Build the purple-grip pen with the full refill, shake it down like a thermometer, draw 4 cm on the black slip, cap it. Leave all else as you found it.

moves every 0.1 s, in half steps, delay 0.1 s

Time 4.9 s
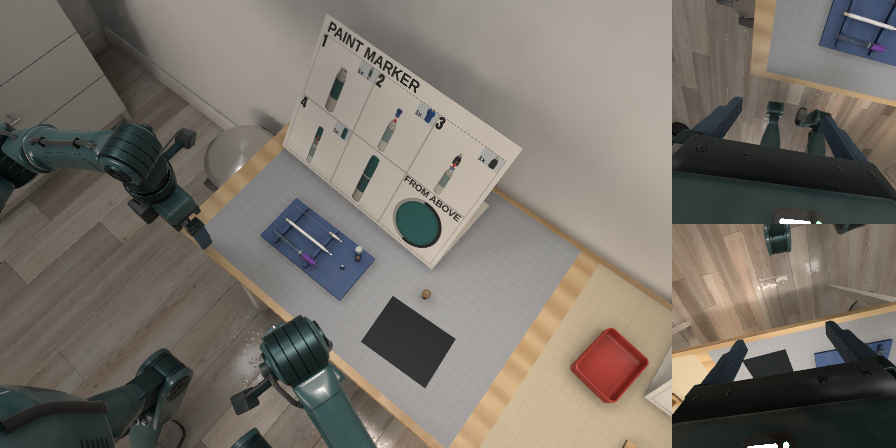C566 R488686275501600501425500566110e519663216 L433680337500600500575500434110e368657356

hold
B501498500
B505492500
B509484501
B514476501
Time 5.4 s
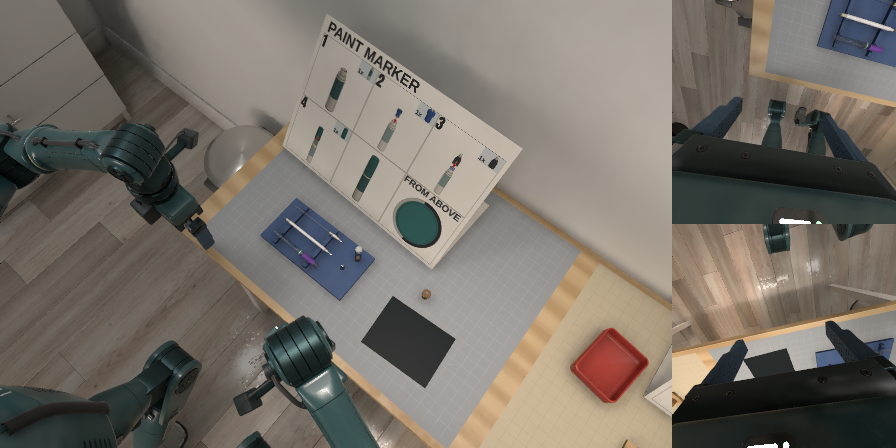C566 R491686275501600501425500566110e523663215 L437680336500600500575500434110e372657356

B516471501
B518468501
B518467501
B517469501
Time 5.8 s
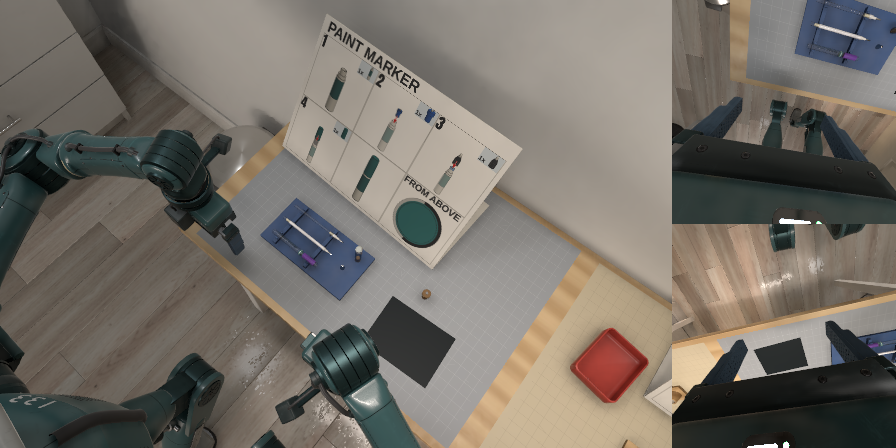C566 R506686272501600501425500566110e537663213 L451680333500600500575500434110e386657353

B515474501
B512480501
B507488501
hold
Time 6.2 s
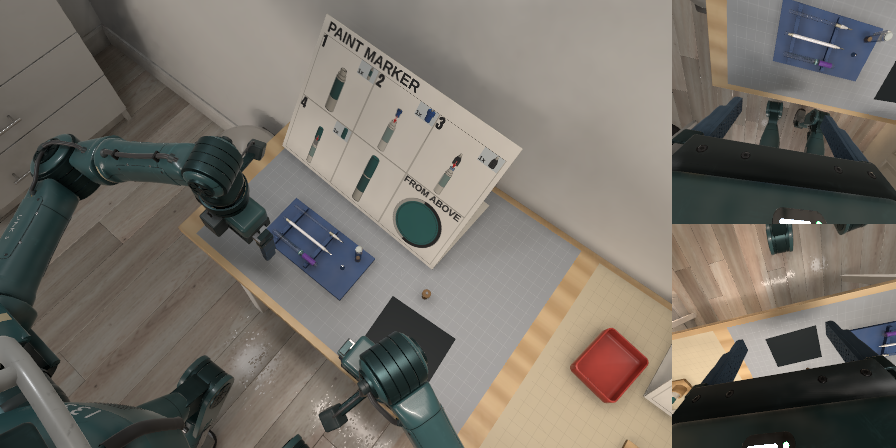C566 R516686270500600501425500566110e548663211 L461680332500600500576500435110e396657350

hold
hold
hold
hold
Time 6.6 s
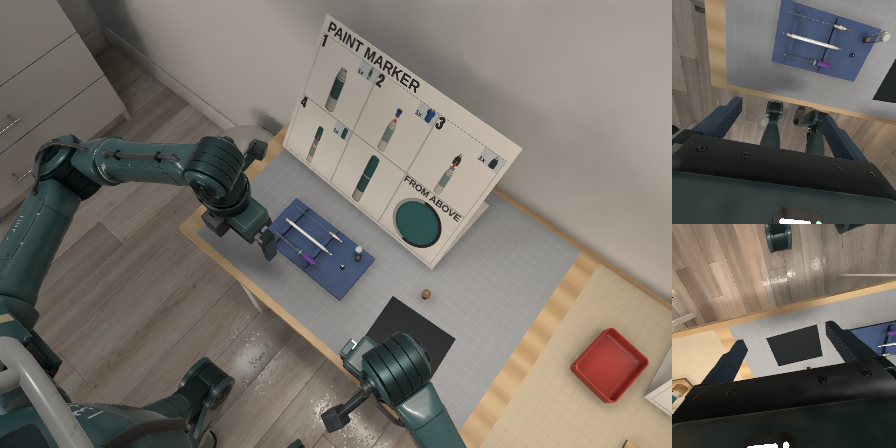C566 R515686270501600501425500566110e548663211 L461680332500600500576500435110e396657350

R500502511500512503460e501490504 L501504501494490500460e493492501
R499502524500524506460e503480508 L504508504487480499460e486486503
R497502531500532508460e503474511 L506510506484472499460e482484504
R499502533499534510460e501476513 L507510504482468499460e482484504
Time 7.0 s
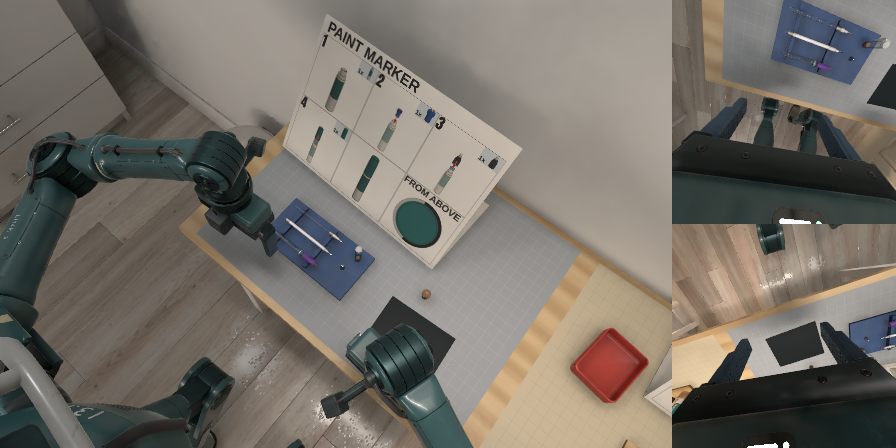C566 R515687274497600501435498576088e548660213 L461682332501600493583496444090e393655351

R499502533499536510460e501476513 L508510506482466499460e480486503
R497502534500538508460e501476513 L510512507480466497460e479488501
R496504535500538508460e500476511 L510512507480468497460
R496504535500536508461e499478513 L510512507480468497468
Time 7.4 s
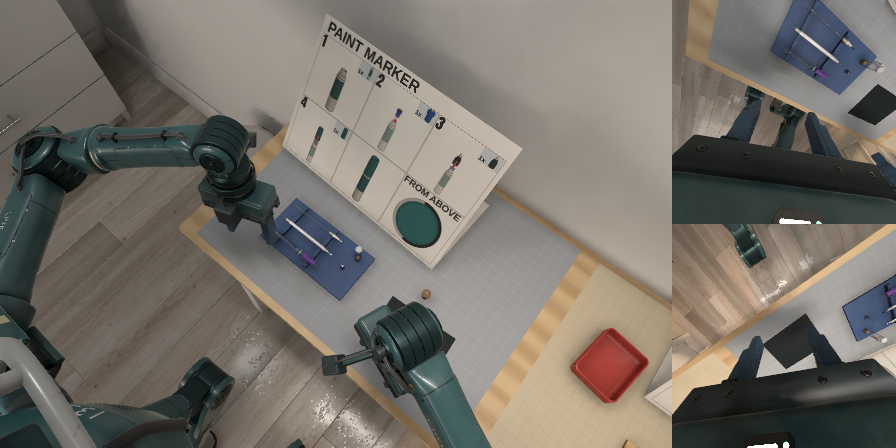C566 R514687282491600502458495591052e548655215 L464684333505598480594488467054e389653351

R497504534500536508500 L510512507482468499500
R497504534500538508500 L510514507482466499500
R499504535500538511500 L510512507482466499500
R499504535500536511500 L510510507480468497500
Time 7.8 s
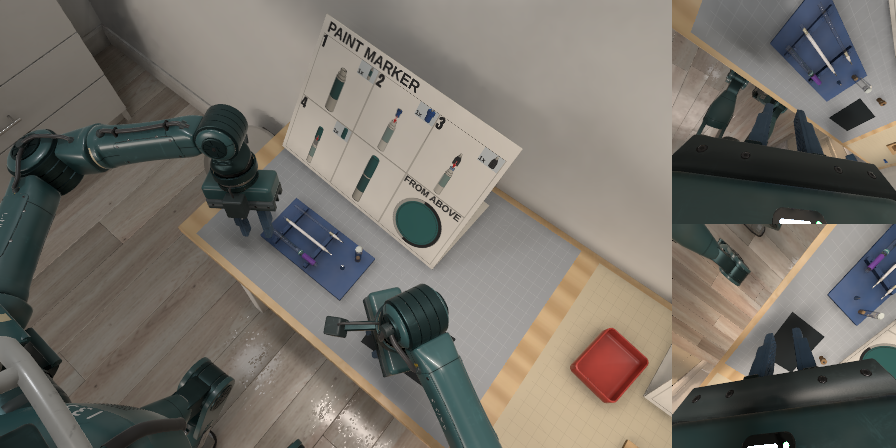C566 R514688289485599504484493598022e547654219 L466686335512594469599485493031e387655351

R499504535500536508500 L511512508480468497500
R497502537500538508500 L511512508482468499500
R497502537500538508500 L511512508482468499500
R496502538500536508500 L510510507480468497500e484524496
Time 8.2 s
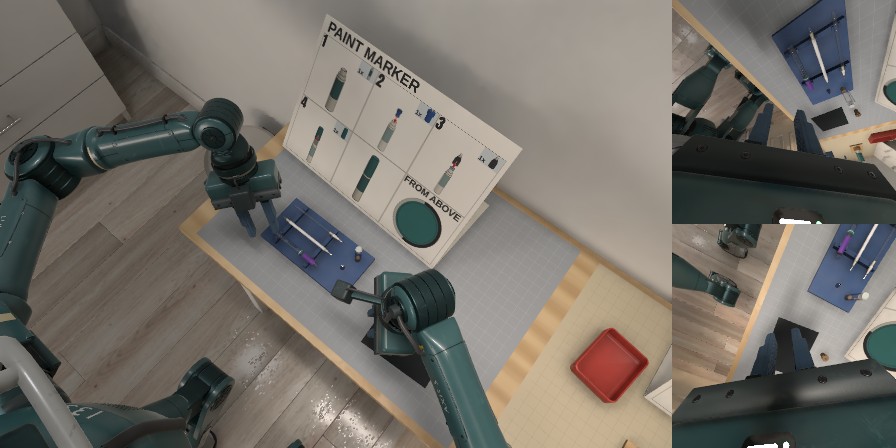C566 R513689297480598509512494599022e546655223 L468689336522589460597484518031e384659351

R496502538500536508500 L508512508480466497500
R499500538500536508500 L510512510482466499500
R500502537500538508500 L513510510482468499500
R501504538500538508500 L513510510482468499500
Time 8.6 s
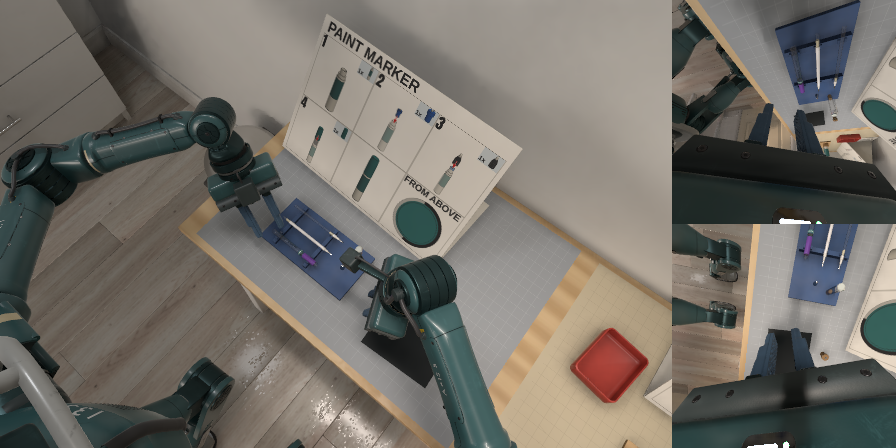C566 R513689305477596514538495593022e545656227 L471691338533583455590487542031e380663350

R499504538499536510500 L513510510480466497500
R499504535501536510500 L511510511480466497500
R499504533500532508500 L510514510480468497500
R499502527500526506500 L511518508482468499500
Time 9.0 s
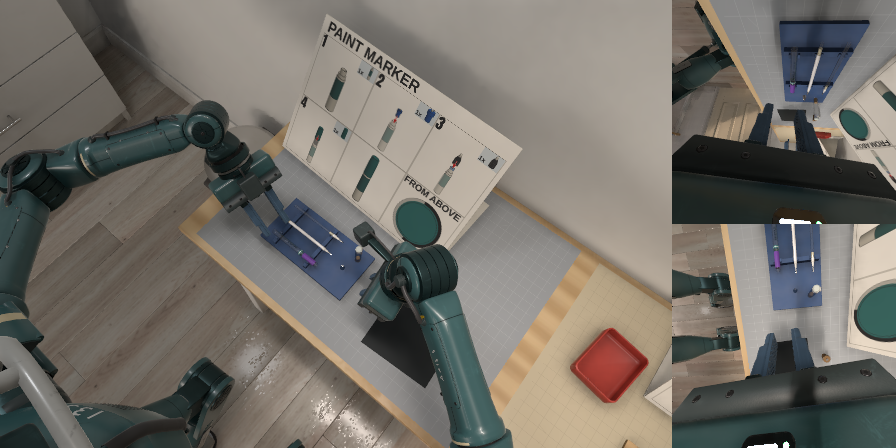C566 R513690312475595520560499580022e543657230 L473693340546575453577494564031e376666349

R499500516500516503500 L514530503484472499500
L516542499487478499500
L514544494
L511536494497496500500
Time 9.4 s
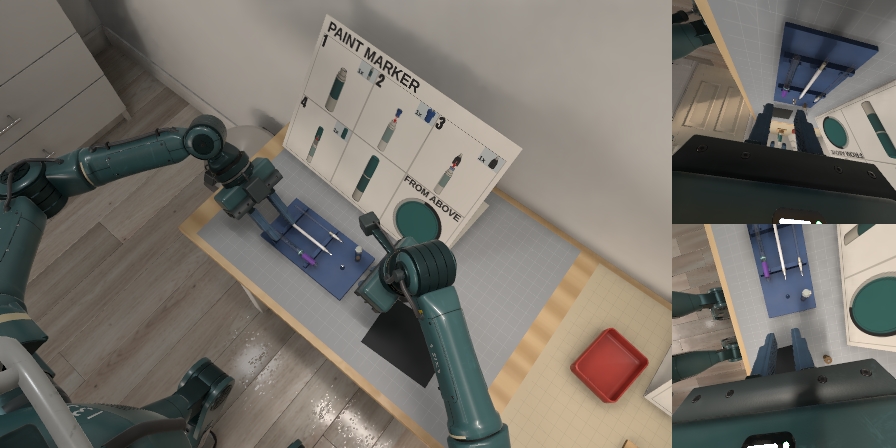C566 R512690314475594522566500575022e543657231 L476701340553571454566500575031e374670347

L507520496
hold
hold
hold
L503520497501500501503
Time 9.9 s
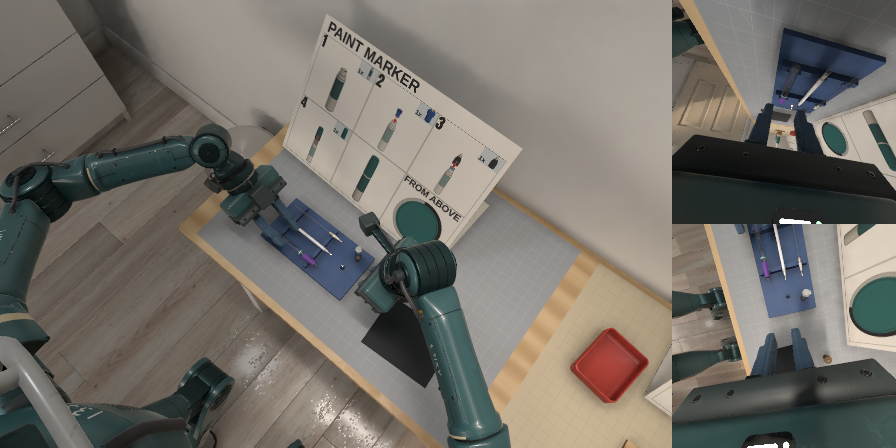C566 R512690314475594522566500575022e543657231 L477703340554571454565500576031e375672347

L503540494
L506546494500500500495
L506538497
L503530497
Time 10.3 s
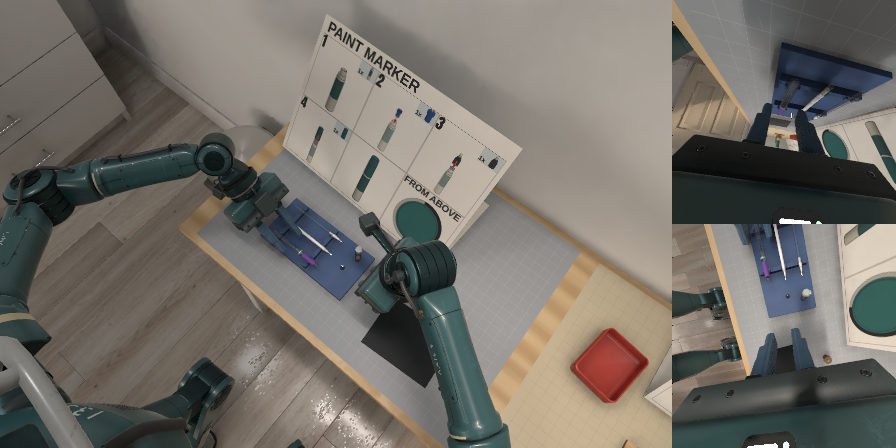C566 R512690314475594522566500575022e543657231 L478711339553571454565500576029e376675346

L503524497
hold
hold
L500500500
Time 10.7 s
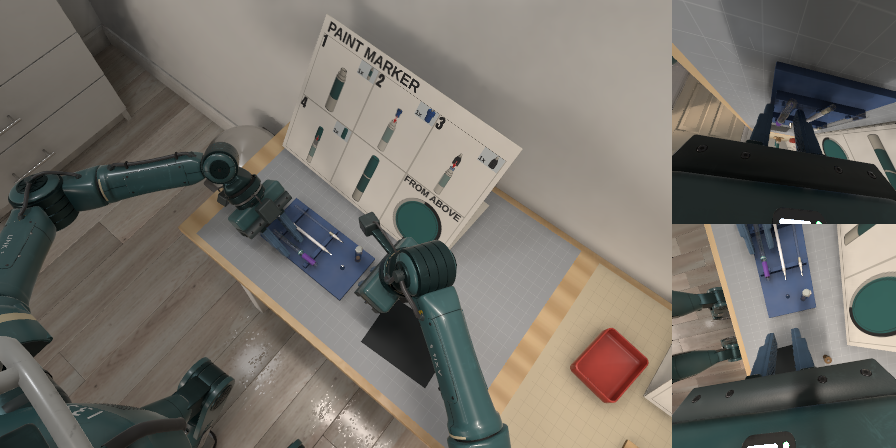C566 R512690314475594522566500575022e543657231 L478715339553571454565500576029e376676345

L500500500500500500472
hold
hold
hold
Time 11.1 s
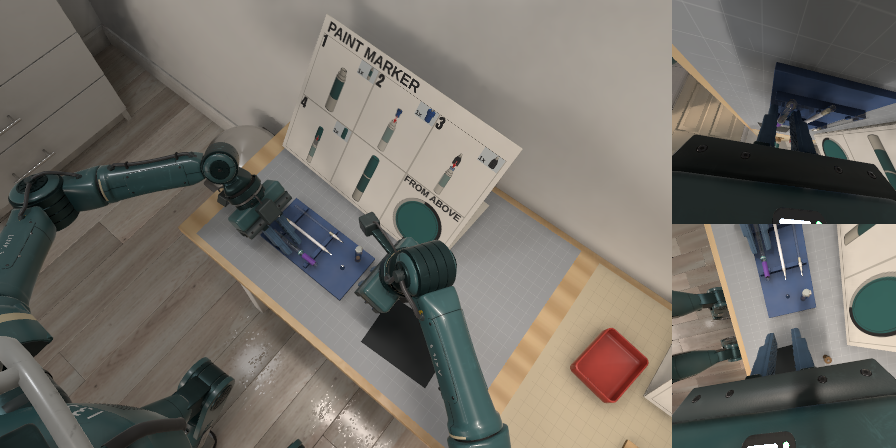C566 R512690314475594522566500575022e543657231 L478715339553571454565500576011e376676345

hold
hold
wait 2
L500478500
L499454501499500499500
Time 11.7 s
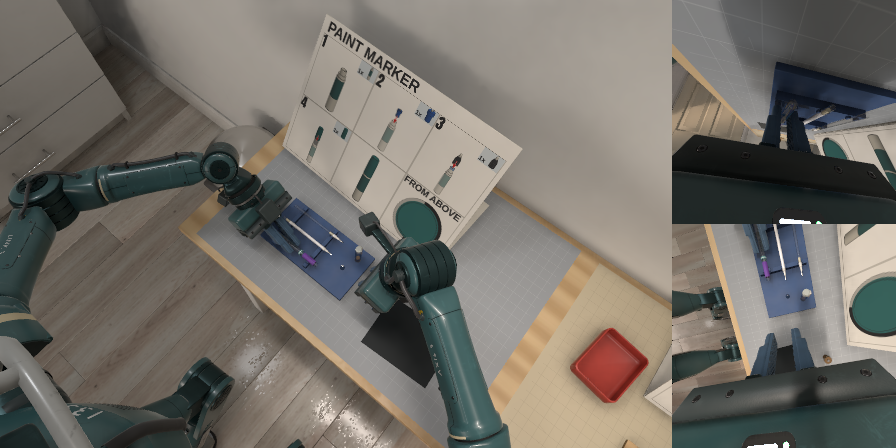C566 R512690314475594522566500576022e543657231 L478713338553571454565500576010e376676345

L492438503494500492500
L484438501487500484500
L479448499482500479500
L476460499477502475500e458504492
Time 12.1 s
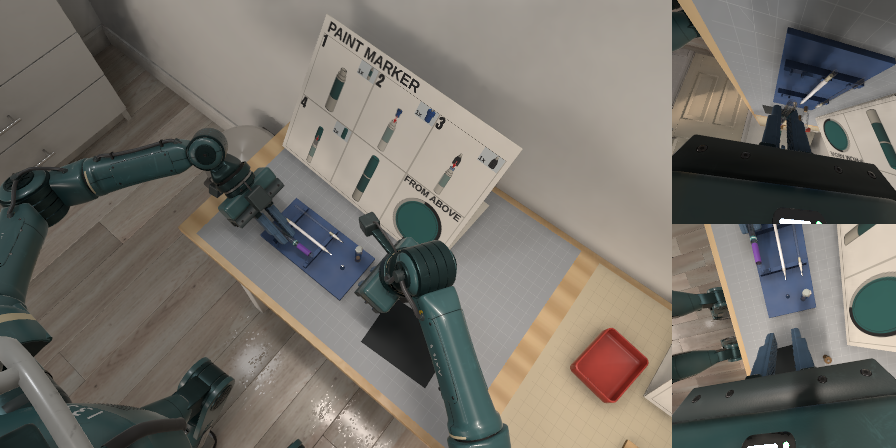C566 R512690314475594522566500576022e543657231 L476701339560562449565500576010e371674345

Re501494499 L473468499476502473500
R497502506 L472470500476500473500
R480512525 L473470499477500472500
R459528550 L473472501477500472500
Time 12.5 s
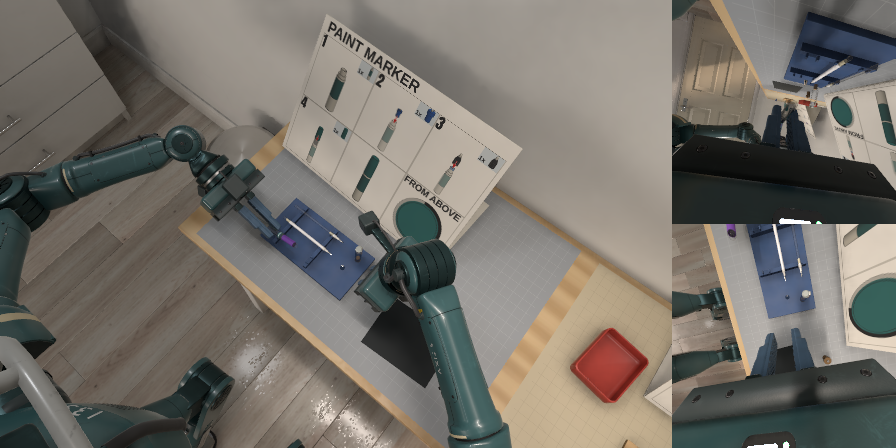C566 R511691316475594522566500576022e542657233 L470694338570539440565499576010e362676342

R443536571 L472470503476500473500
R438540579 L472468500476500473500
R434544578 L475472500479500476500
R431546572 L479478501483500480500e486524483
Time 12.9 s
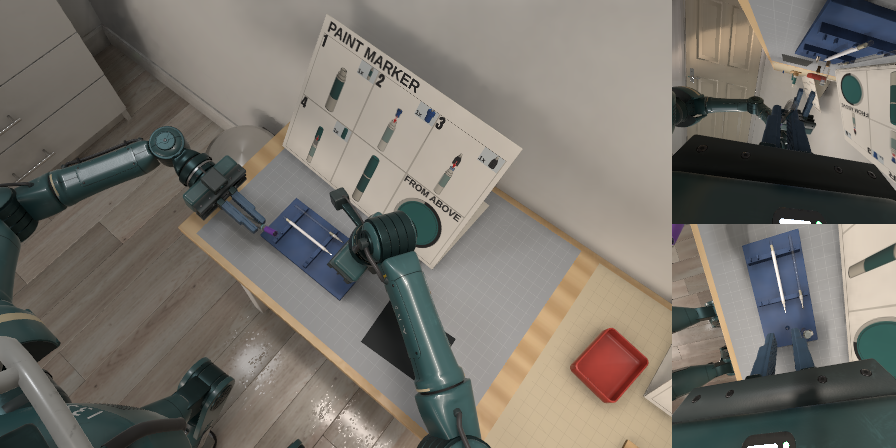C566 R498699332475594521565501576022e532659248 L464688339575515436565500576010e357679338

R438542559 L489488500492500489500
R446538548 L496496499
R469522525
R487508510
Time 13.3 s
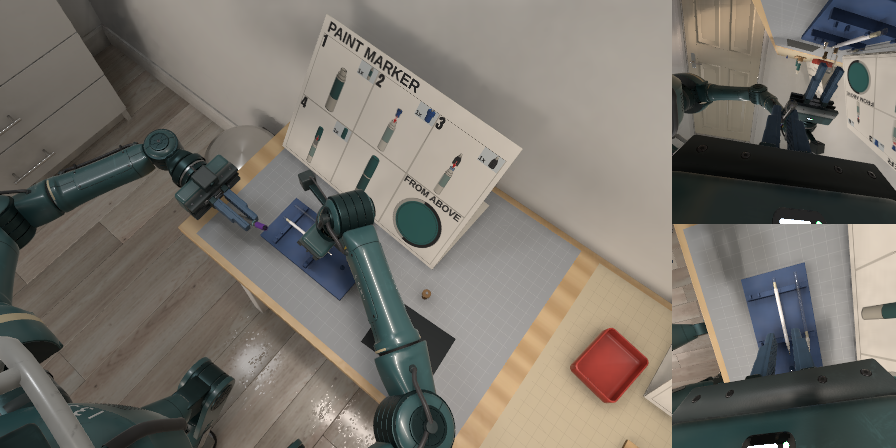C566 R488707342475594521565500576022e522662258 L462686339576509435565499576010e356681337

hold
hold
R497516503
R496532504
R493536504
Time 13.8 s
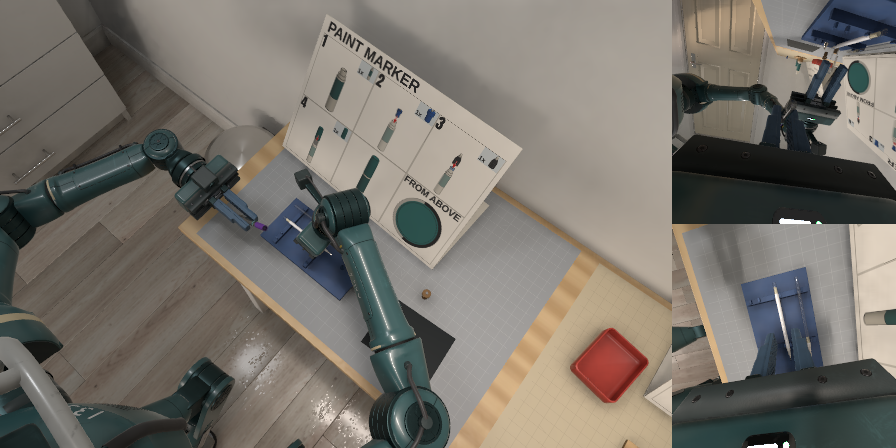C566 R487709342475594522566500576022e521663258 L462686339576509435565499576010e356681337

R497530503
R499524501
R501520501
hold
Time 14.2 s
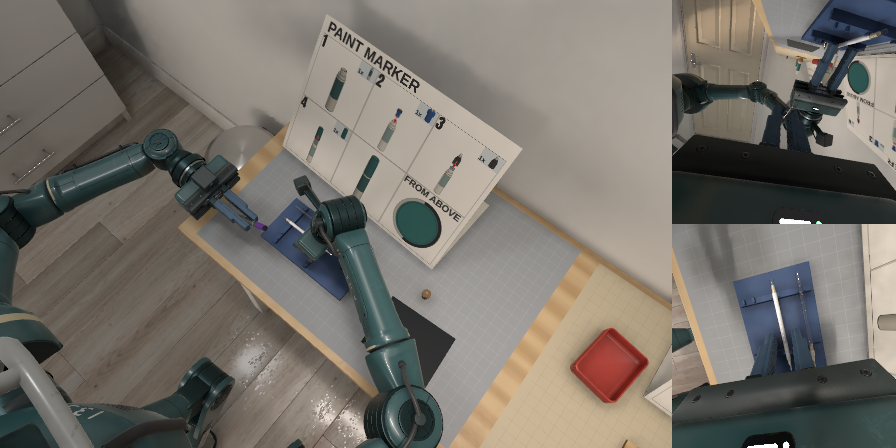C566 R486715343475594522566500576022e520666258 L462686339576509435565499576010e356681337

R500504500
hold
R500500500500500500478
hold
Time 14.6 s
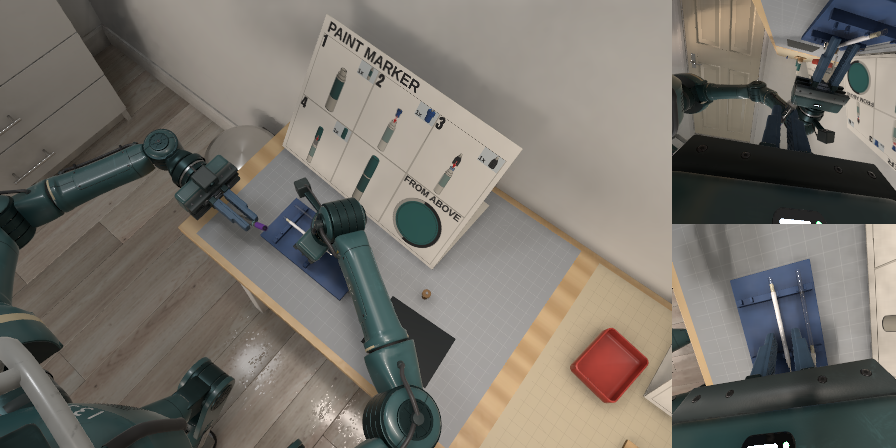C566 R486716343475594522566500576021e520666258 L462686339576509435565499576010e356681337

hold
hold
hold
hold
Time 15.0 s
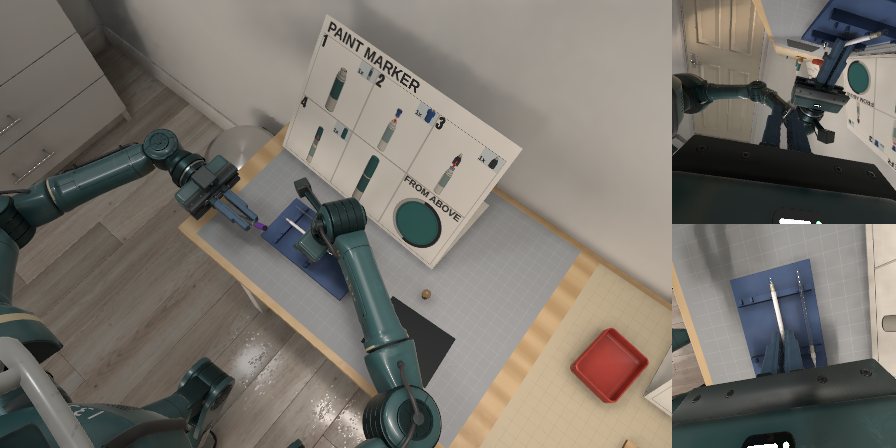C566 R487716343475594522566500576005e520666258 L462686339576509435565499576010e356681337

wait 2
R500478500
R501454499501500499500
R501434490503496489500
R501430482504494479500
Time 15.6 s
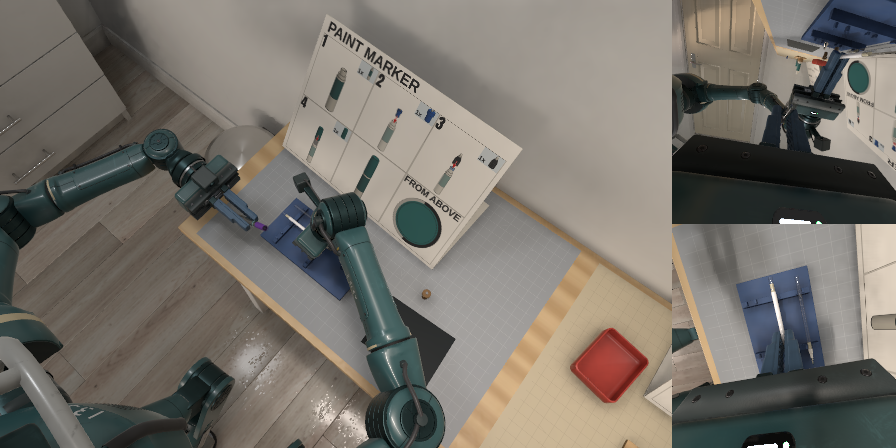C566 R487708342478595523565497576005e522662258 L462686339576509435565499576010e356681337

R501434476506492472500
R503444475506490466500
R503448475507490465500
R503450475507490465500
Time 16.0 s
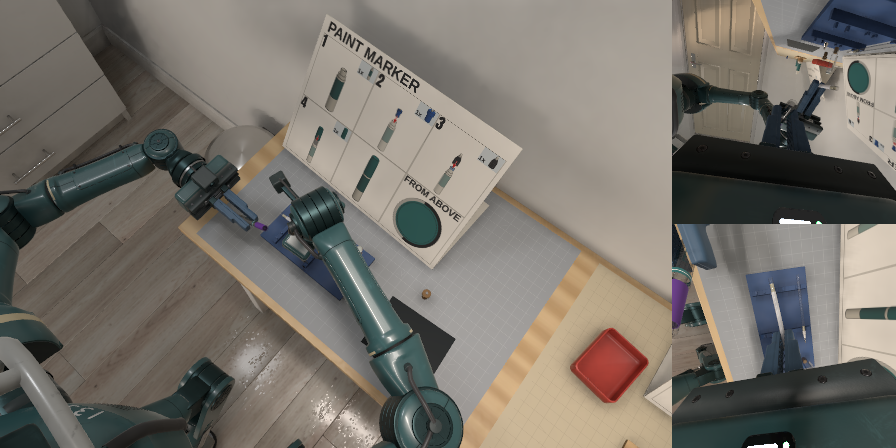C566 R487695337498596526557479579005e525652257 L462686339576509435565499576010e356681337

R503448475506490466500
R504446476506490466500
R503444475507490465500
R501446473507490465500
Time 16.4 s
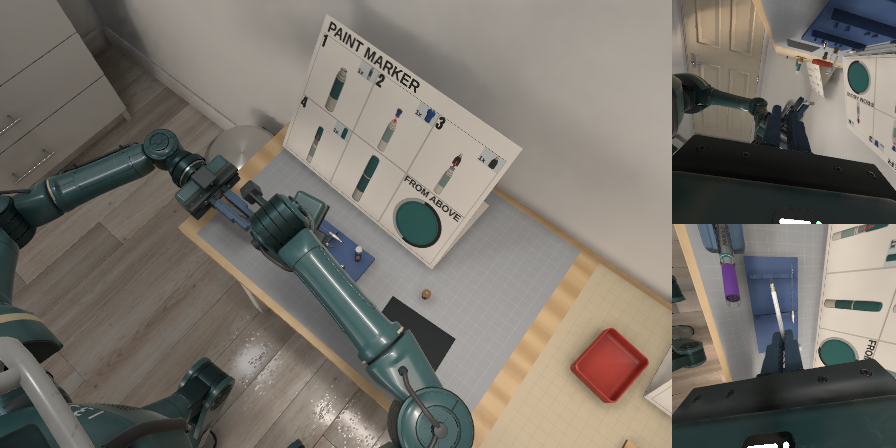C566 R488684332520593532544462582005e525642256 L462686339576509435565499576010e356681337

R499446473507490465500
R500446475507492465500
R501444473507492465500
R501442473507490465500
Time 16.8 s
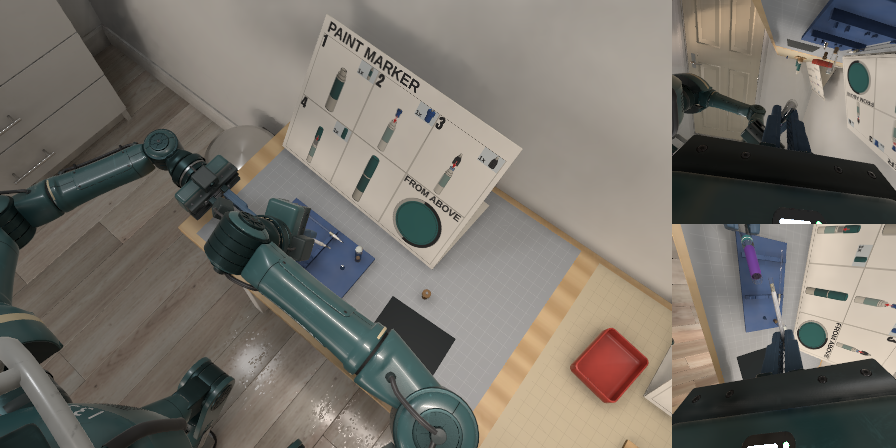C566 R488673326540583539527449582005e524631256 L462686339576509435565499576010e356681337

R500444475504490465500e484440493
R497452477506492466500e477430492
R483474489506494475500e467436499
R472496497503494483500e462454507
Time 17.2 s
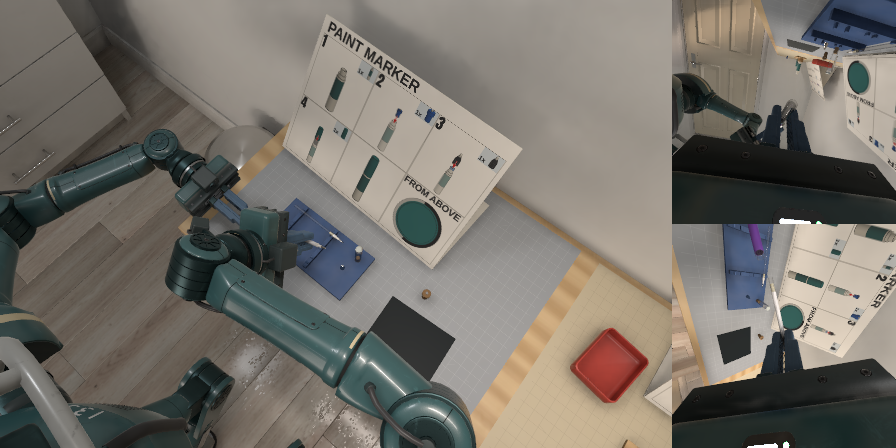C566 R487663322556570545509441580005e519618255 L462686339576509435565499576010e356681337

R476506501
hold
hold
hold
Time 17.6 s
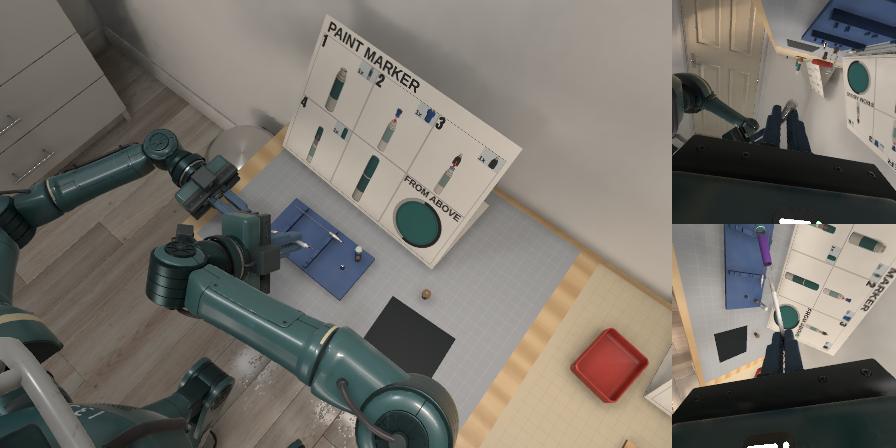C566 R484664322557568546506441580005e516616256 L462686339576509435565499576010e356681337

hold
R497500500
R493500501501502499500
R492500503
R494502506
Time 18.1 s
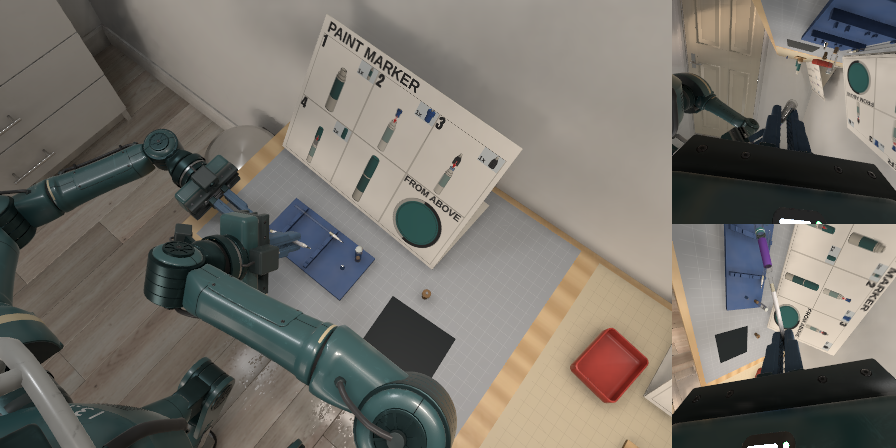C566 R483664322558567546506440580005e515616257 L462686339576509435565499576010e356681337

R494504506
R494506506
R494506506
R494506506
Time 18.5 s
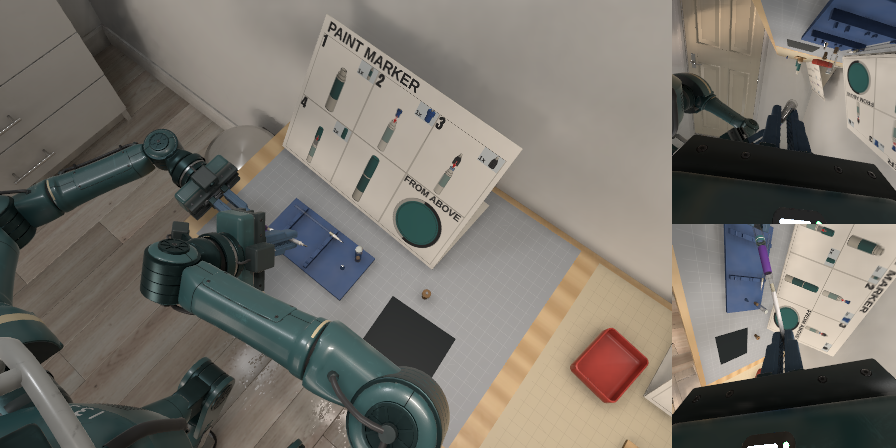C566 R482665323558567546506440580005e513616258 L462686339576509435565499576010e356681337

hold
R500500500
L501498499
hold
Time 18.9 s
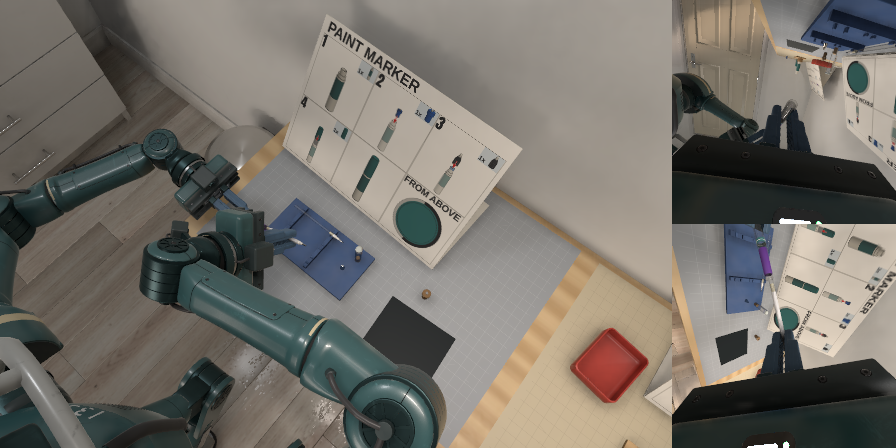C566 R482665324558567546506440580005e513616258 L462686339576509435565499576010e356681337

hold
R499500499
hold
hold
R506494494
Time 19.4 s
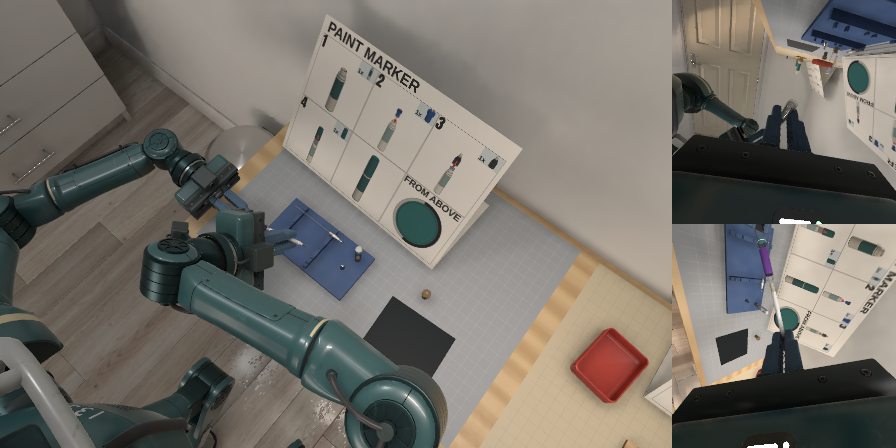C566 R482665323558567546506440580005e513616258 L462686339576509435565499576010e356681337

R511488492
R508492494
R500500500
hold
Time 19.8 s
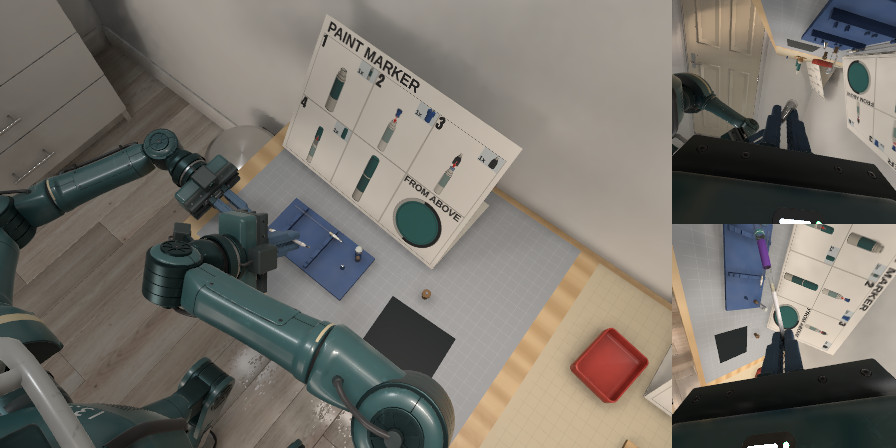C566 R483664322558567546506440580005e515616257 L462686339576509435565499576010e356681337

hold
hold
hold
R500502503499498501500
R499504504
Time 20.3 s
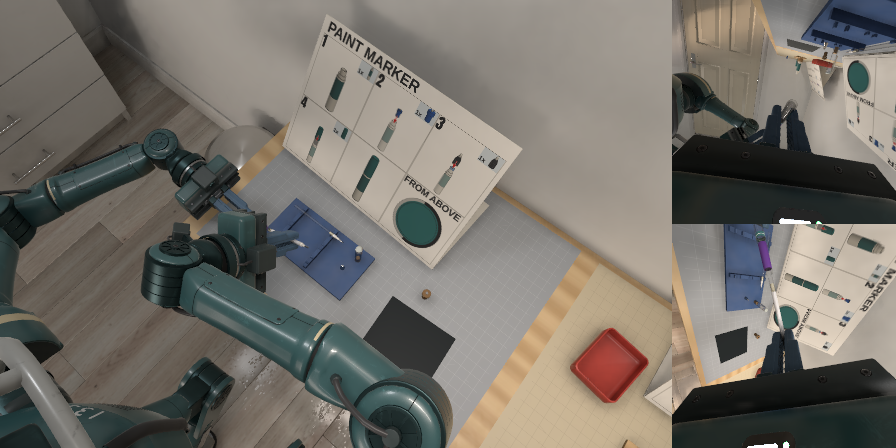C566 R483664322558567546506440580005e514616257 L462686339576509435565499576010e356681337

R497506506
R497506506
R497506506
R496506504
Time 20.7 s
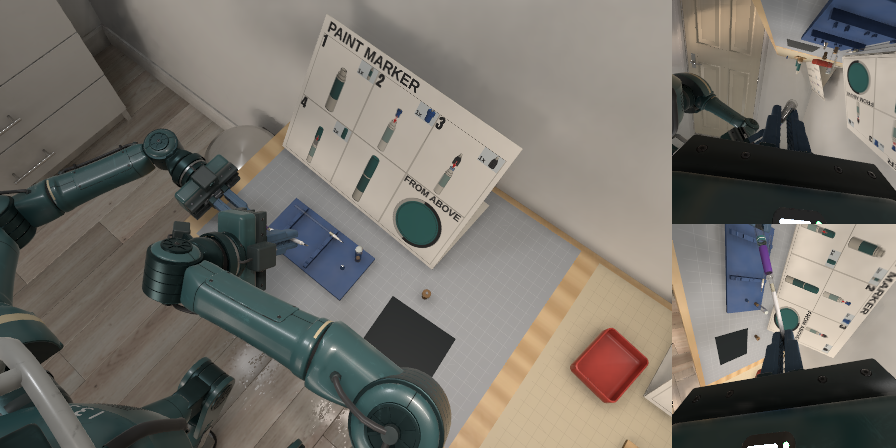C566 R482665324557568546506441580005e514617258 L462686339576509435565499576010e356681337

R494504503
R500500500 L500500500
hold
hold
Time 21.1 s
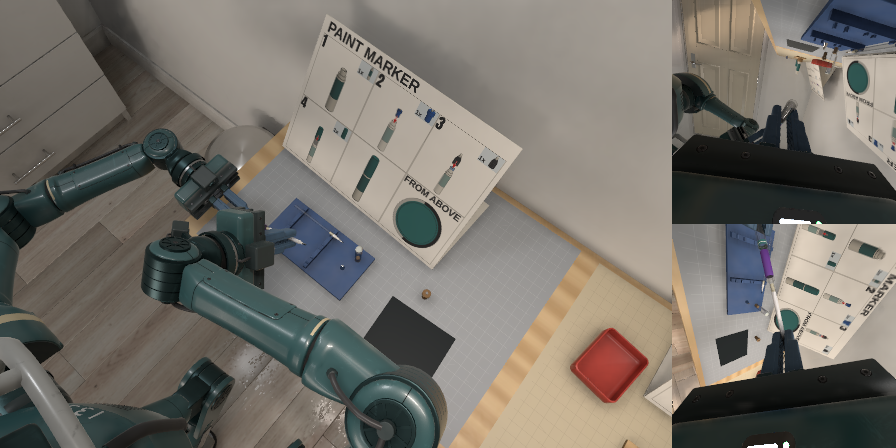C566 R482666324557568546505441581005e514617258 L462686339576509435565499576010e356681337

hold
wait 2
R506494494
R510488490
hold
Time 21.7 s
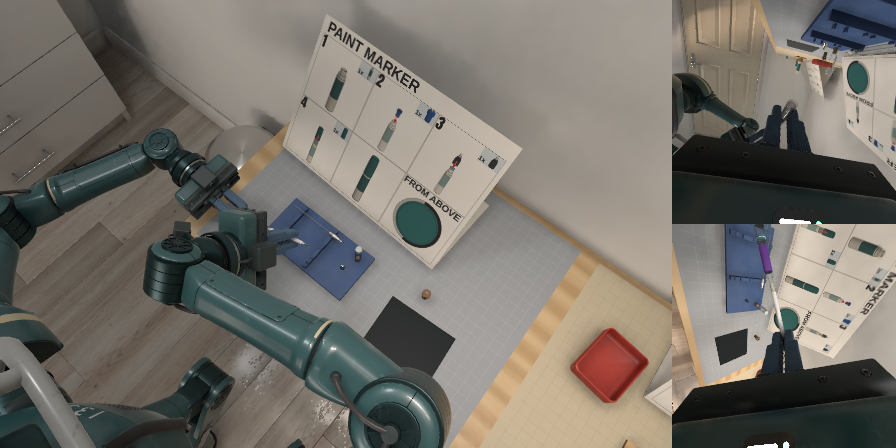C566 R483664323557568546506441580005e515616257 L462686339576509435565499576010e356681337

R501500499
L500500500
hold
hold
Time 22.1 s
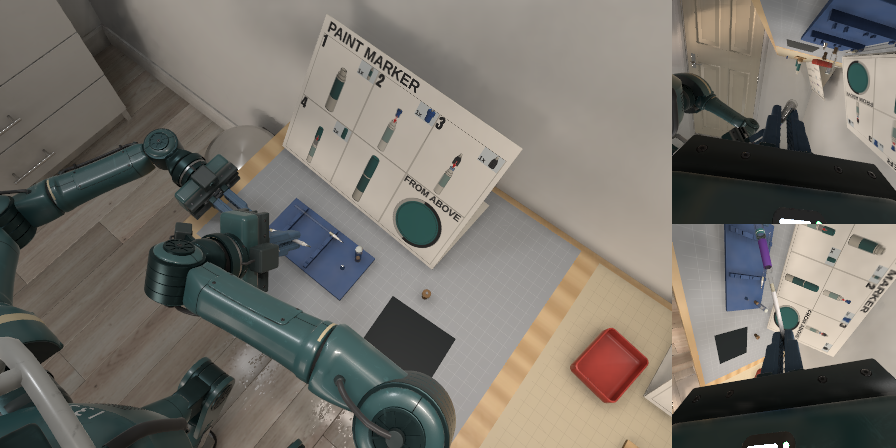C566 R483664323557568546506441580005e515616257 L462686339576509435565499576010e356681337

R499500501
R494502503
R493504504
R493506504
R493508504
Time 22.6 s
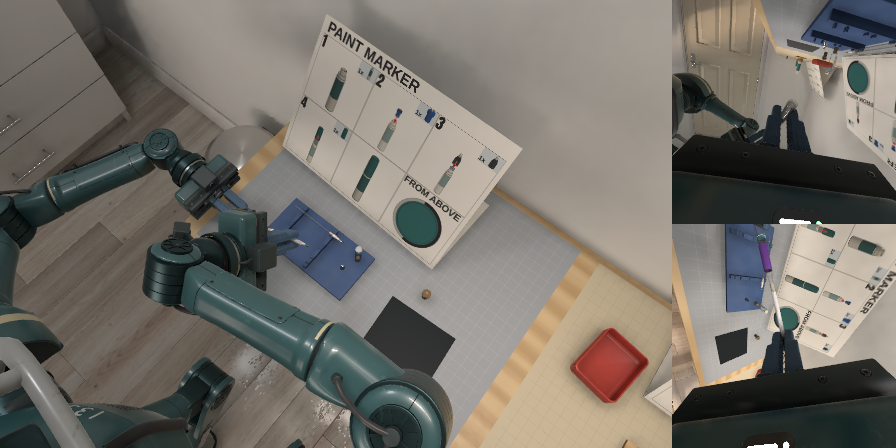C566 R482665323557568546506441580005e514616258 L462686339576509435565499576010e356681337

R493508504
R493506504
R496504501
hold
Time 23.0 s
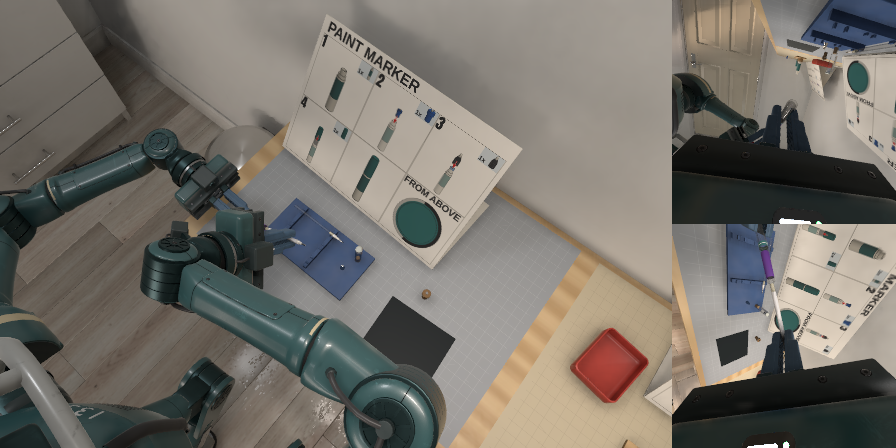C566 R481666324557568546506441580005e513617259 L462686339576509435565499576010e356681337

hold
R500500500500500500500
R494506506
R484516513
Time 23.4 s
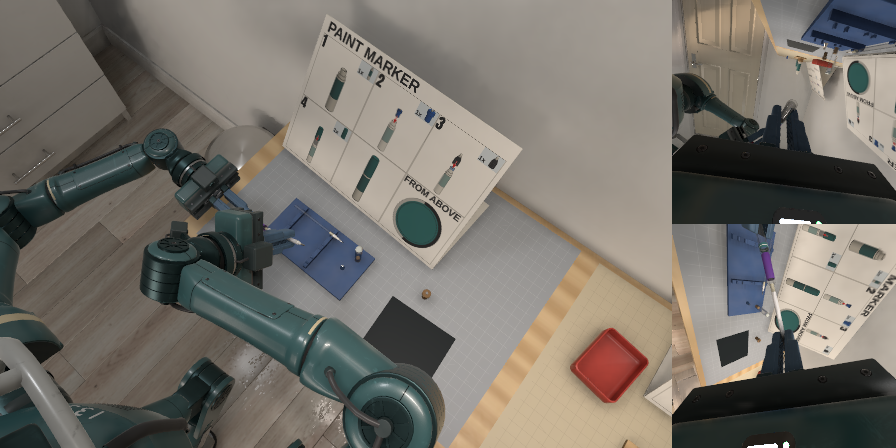C566 R481667324557568546506441580005e512617259 L462686339576509435565499576010e356681337

R477526520
R472530523
R475528523
R479522518
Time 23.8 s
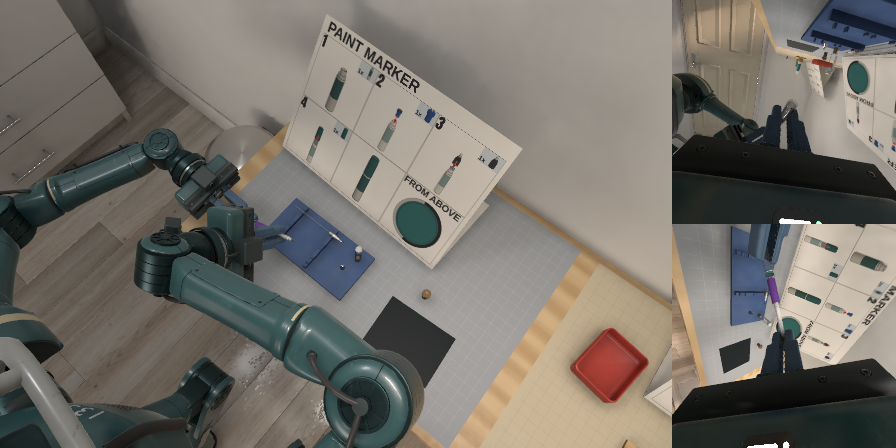C566 R475673329557568546506441580005e507620264 L462686339576509435565499576010e356681337

R489514511500500500515
R496506504500500500510
R499502501
hold
